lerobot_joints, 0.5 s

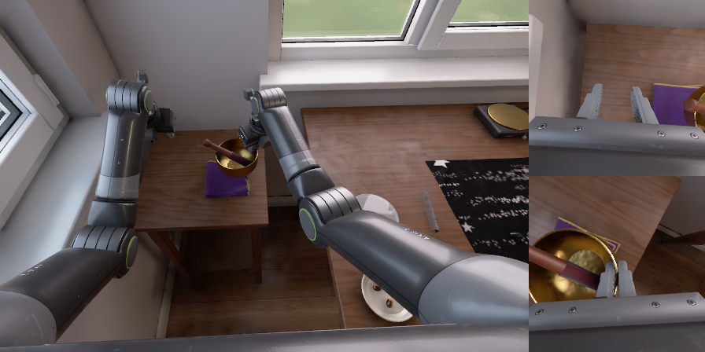R joints 50 -12 54 3 -85 -11, 674 7 799, 24 20 -95, 51 -86 -5, 5. L joints 37 11 89 5 -97 6, 669 256 875, 47 8 -88, 0 -100 -9, 40. Torso joints 672. Camera 132 -2 1374, 60 -3 -80, -4 -100 0
{"right_j1.pos": 49.9, "right_j2.pos": -11.7, "right_j3.pos": 54.2, "right_j4.pos": 3.3, "right_j5.pos": -84.7, "right_j6.pos": -10.7, "right_grip.pos": 4, "left_j1.pos": 37.5, "left_j2.pos": 10.8, "left_j3.pos": 88.5, "left_j4.pos": 4.8, "left_j5.pos": -97.4, "left_j6.pos": 5.5, "left_grip.pos": 37, "t1.pos": 671.6}

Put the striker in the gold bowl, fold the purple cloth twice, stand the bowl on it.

{"right_j1.pos": 51.7, "right_j2.pos": -14.6, "right_j3.pos": 43.8, "right_j4.pos": 2.7, "right_j5.pos": -75.9, "right_j6.pos": -10.7, "right_grip.pos": 0, "left_j1.pos": 37.5, "left_j2.pos": 10.8, "left_j3.pos": 88.6, "left_j4.pos": 4.8, "left_j5.pos": -97.4, "left_j6.pos": 5.5, "left_grip.pos": 37, "t1.pos": 671.8}
